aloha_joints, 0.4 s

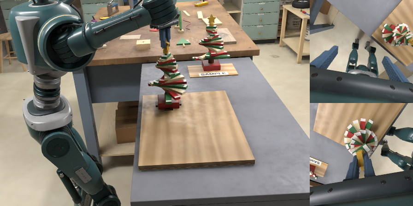R joints 113 34 -100 100 -70 89 139, 442 -122 293, -1 0 -100, -96 -28 1, 12. L joints 113 30 -75 95 -66 114 -107, 401 112 430, 0 0 -100, 0 -100 0, 110. Torso joints 460. Base. Camera -139 -1273 708, 36 81 -47, 90 -44 -7
[1.976, 0.517, -1.303, 1.651, -1.148, 1.984, -1.868, 1.00, 1.974, 0.593, -1.752, 1.752, -1.228, 1.562, 2.418, 0.11, 0.460, 0.000, 0.000, 0.000]

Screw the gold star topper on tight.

[1.976, 0.518, -1.303, 1.651, -1.148, 1.984, -1.868, 1.00, 1.990, 0.586, -1.775, 1.744, -1.211, 1.556, 2.685, 0.49, 0.460, 0.000, 0.000, 0.000]
